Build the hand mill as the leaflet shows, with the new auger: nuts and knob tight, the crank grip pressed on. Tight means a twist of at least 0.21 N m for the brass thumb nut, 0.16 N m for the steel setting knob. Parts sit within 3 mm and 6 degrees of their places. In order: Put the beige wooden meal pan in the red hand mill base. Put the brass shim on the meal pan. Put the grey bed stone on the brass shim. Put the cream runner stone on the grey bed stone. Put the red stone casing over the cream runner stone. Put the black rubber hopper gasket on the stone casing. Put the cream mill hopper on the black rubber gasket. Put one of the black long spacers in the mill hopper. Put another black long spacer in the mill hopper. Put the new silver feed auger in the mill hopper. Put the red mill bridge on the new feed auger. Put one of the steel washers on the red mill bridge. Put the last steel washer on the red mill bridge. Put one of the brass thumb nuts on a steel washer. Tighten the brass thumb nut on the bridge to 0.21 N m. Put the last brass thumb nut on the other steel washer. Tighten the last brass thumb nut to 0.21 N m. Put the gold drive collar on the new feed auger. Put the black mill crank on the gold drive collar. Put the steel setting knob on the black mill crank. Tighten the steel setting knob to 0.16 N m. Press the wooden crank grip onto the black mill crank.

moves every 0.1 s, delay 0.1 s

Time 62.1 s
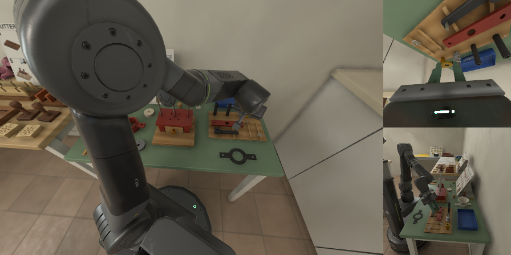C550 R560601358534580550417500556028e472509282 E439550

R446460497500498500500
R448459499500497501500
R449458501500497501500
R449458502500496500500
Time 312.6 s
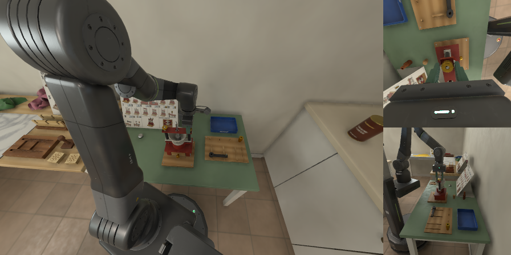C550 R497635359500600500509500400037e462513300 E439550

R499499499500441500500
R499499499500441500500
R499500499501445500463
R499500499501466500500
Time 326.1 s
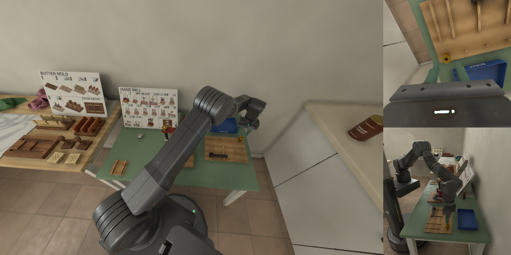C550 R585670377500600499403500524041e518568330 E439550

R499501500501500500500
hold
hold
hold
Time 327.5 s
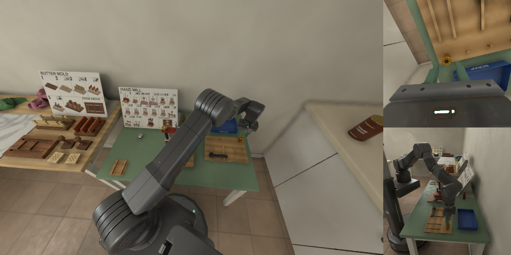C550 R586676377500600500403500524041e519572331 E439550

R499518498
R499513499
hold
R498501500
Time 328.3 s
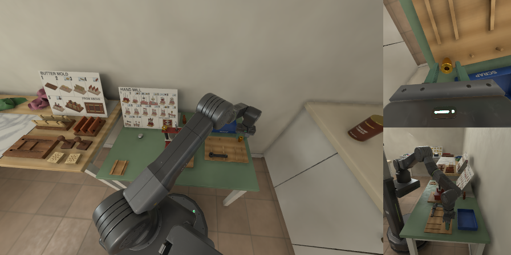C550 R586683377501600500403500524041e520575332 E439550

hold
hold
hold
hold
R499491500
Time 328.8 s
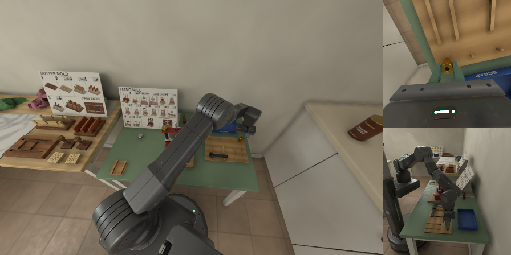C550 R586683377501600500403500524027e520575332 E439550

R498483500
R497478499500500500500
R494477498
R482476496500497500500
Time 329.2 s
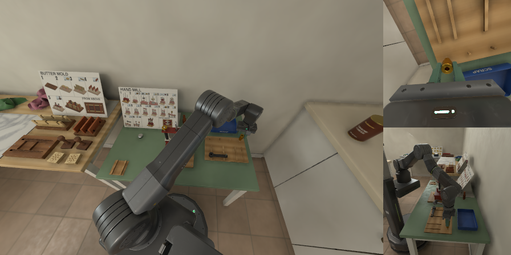C550 R585676377500600500403500524027e518570331 E439550

R468473495500494500500
R456469493499490500500
R451466491499488500500
R448464491500486500500
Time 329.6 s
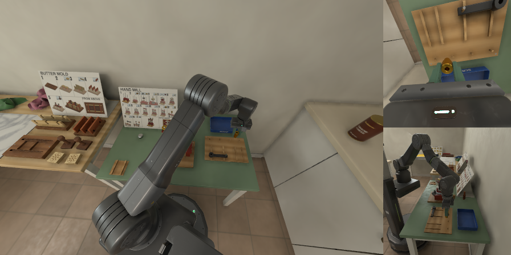C550 R568663374501600500401501511027e507551327 E439550

R448462491500485501500
R448461491499485501500
R448461492499485500500
R448461493500485500500
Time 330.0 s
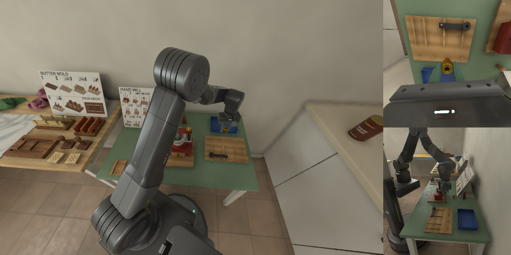C550 R546647370501600500401501488027e490533319 E439550

R449461493500486501500
R448462493500488501500
R446462493500490500500
R444463492500491500500
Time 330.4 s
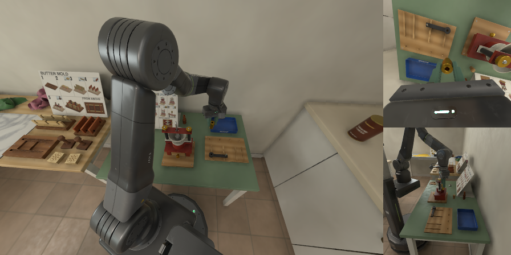C550 R523630367501600500405501470027e474519307 E439550

R444465491499493501500
R444467491499494501500
R444468491500494500500
R447470491500495500500
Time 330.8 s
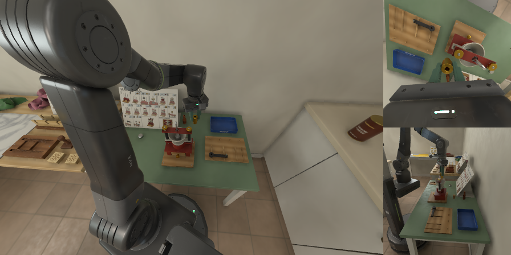C550 R499616364501600500408501461027e460510293 E439550

R451474491500496501500
R461482494
R472490496500499501500
R485499498
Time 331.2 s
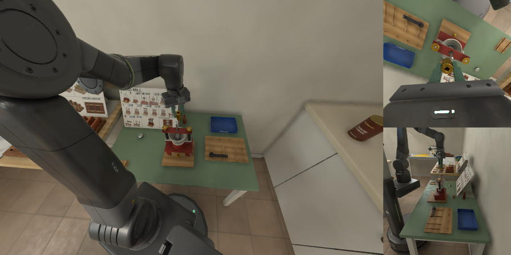C550 R482609361500600500410500457027e454507283 E439550

R494505498
R499505499
hold
hold
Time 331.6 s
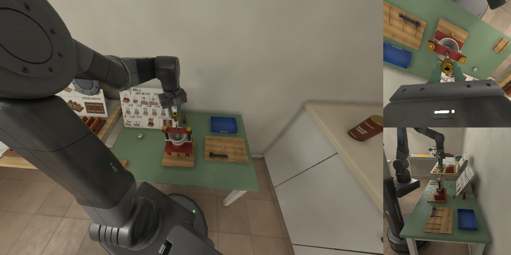C550 R481610361500600500410500457027e454507284 E439550

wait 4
R500499499
hold
hold
hold
R499500499
R498501499
R498502499
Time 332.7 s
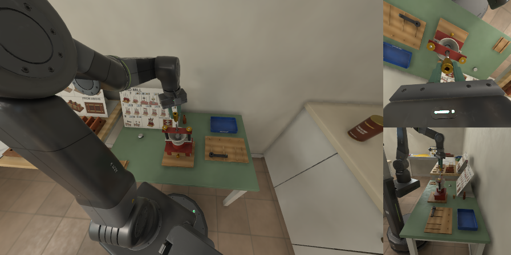C550 R481611361500600500410500457027e454507284 E439550

R498504499
R499505499
R499505499
R499504499
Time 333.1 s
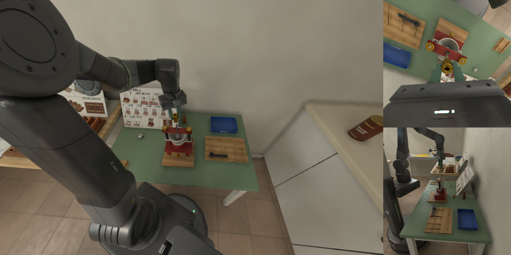C550 R481613361500600500410500457027e454508285 E439550

R499504499
R499505499
R499505499
R499505500
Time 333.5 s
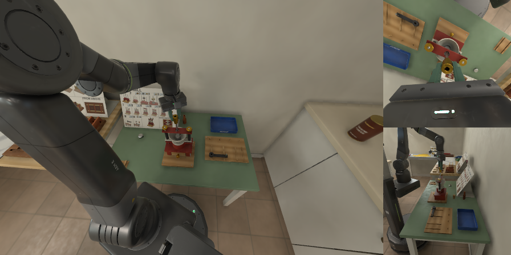C550 R481615360500600500410500457027e454508286 E439550

R499505500
R499504499
R499499499
hold
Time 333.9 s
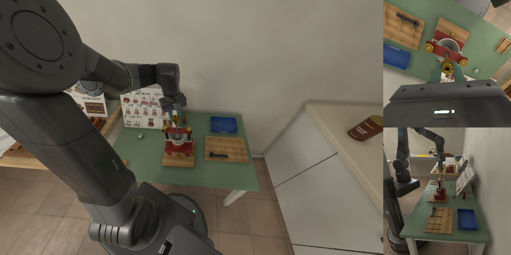C550 R481616361500600500410500457027e454508286 E439550

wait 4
R498500501
R498500502
R497500501500499500500
R497501499
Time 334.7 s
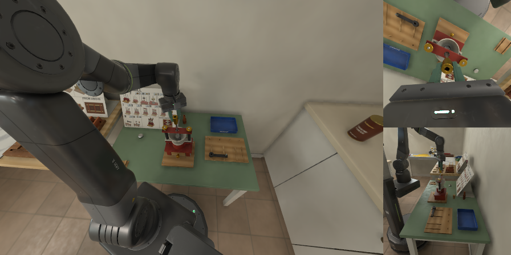C550 R480616361500600499410500457027e454508287 E439550

R497500498
R498499497
R500499497
R501500498
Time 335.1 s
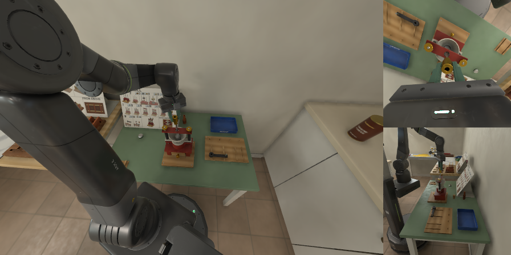C550 R480616360501600500410501456027e454508286 E439550

R501500499
R501500500
R500500501
R499499502
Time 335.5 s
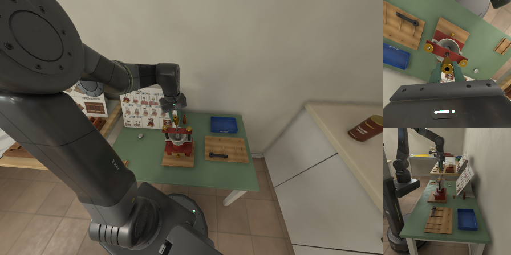C550 R481616361500600500410500456027e454508287 E439550

R498499501
R497499501
R498499499
R499499498
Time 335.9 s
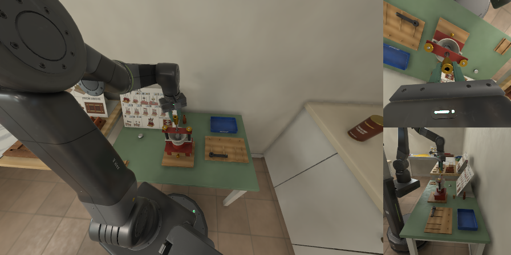C550 R480616361500600499410500456027e454508287 E439550

hold
hold
hold
R499500498
R499501498
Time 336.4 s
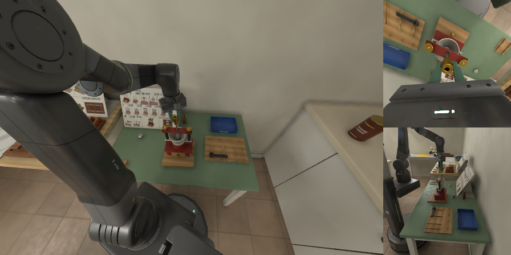C550 R480616361500600500410500456027e454508287 E439550

hold
hold
R499500499
hold
R499500499
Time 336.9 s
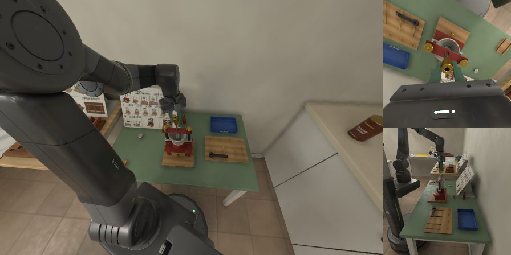C550 R480617361500600500410500456027e454508287 E439550

R500505499
R500511499
R500518499
R500523499
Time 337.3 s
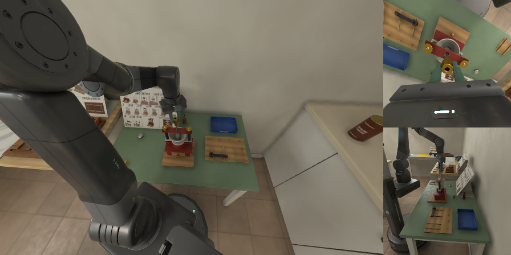C550 R481620361500600500410500456027e454509290 E439550

R500519499
R500512499
R500505499
hold
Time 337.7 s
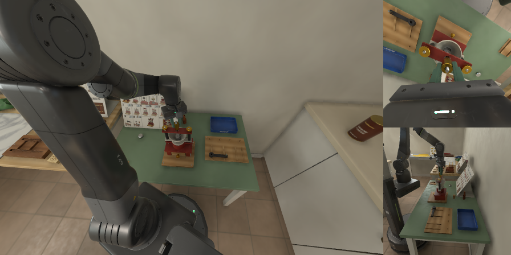C550 R481628360500600500410500456025e455510294 E439550

hold
R499499499
R499501499
R499504499
R499505499
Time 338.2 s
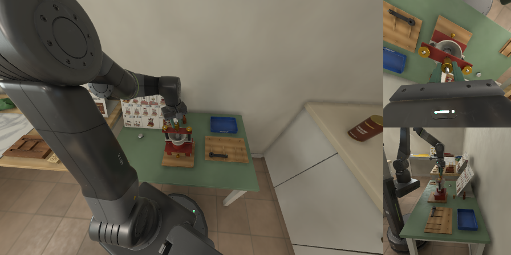C550 R481629360500600500410500456025e455511294 E439550

R499505500
R499504500
R499504500
R499504500
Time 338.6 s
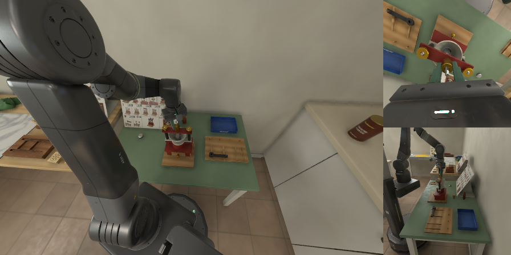C550 R481631361500600500410500456025e455511296 E439550

R499504500
hold
hold
hold
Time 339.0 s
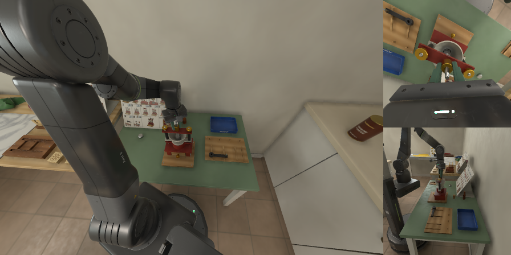C550 R481633361500600499410500456025e455512297 E439550

R500500500500500500515
R500500500500500500511
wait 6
R499499500
hold
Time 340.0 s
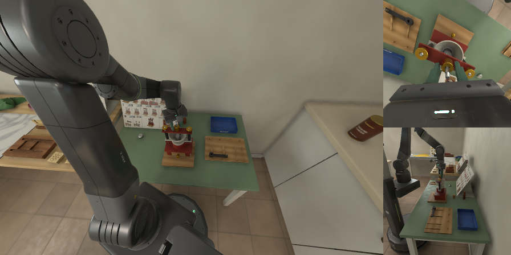C550 R481633361500600499410500456036e455512297 E439550

hold
hold
hold
R499491499
R499483499
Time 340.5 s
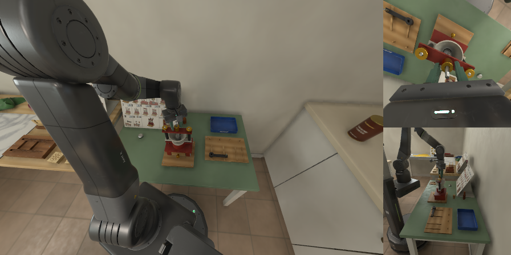C550 R481631361500600499410500456036e455511296 E439550

R501481496
R505486493500497500507
R517492483500491500500
R529500471500485500500
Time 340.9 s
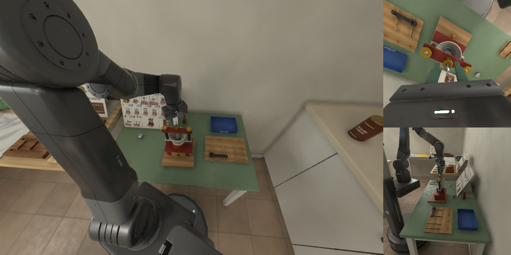C550 R484625357500600500413500451036e456509290 E439550

R539511467500482500500
R544522470500482500500
R545535478500484499500
R544544487500486499500
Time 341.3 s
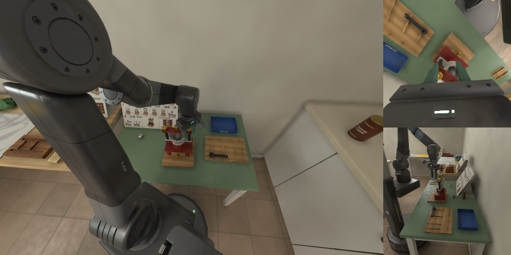C550 R502635345500600500429500430043e463511292 E439550

R541550496500485499500
R540552502500482499500
R540551507500475499500
R539549509500469499500
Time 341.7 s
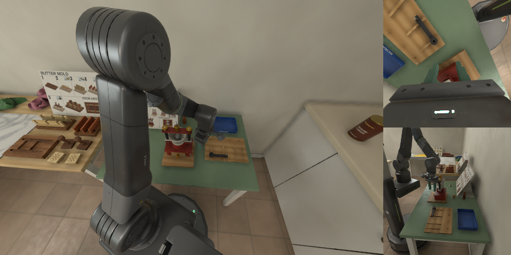C550 R520657345500600500452499412043e480522310 E439550

R534545509500469499500
R526540508501473499500
R515530505501483499500
R506520502500493499500
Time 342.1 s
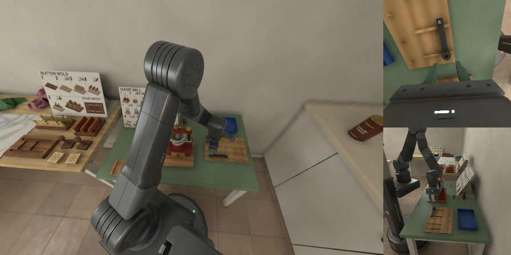C550 R532674348500600500488500401043e493535321 E439550

R501509501
hold
hold
hold
hold
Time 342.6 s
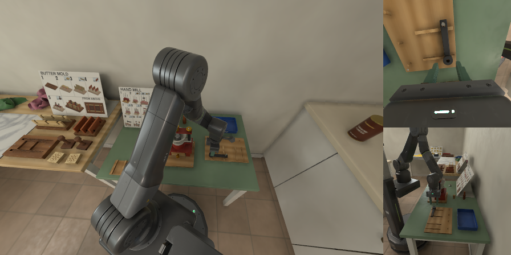C550 R532676349500600500489500401043e494537323 E439550

R498507499500499500500
R498515499501498500500
R498521499
R499522498500499500500
R499518499
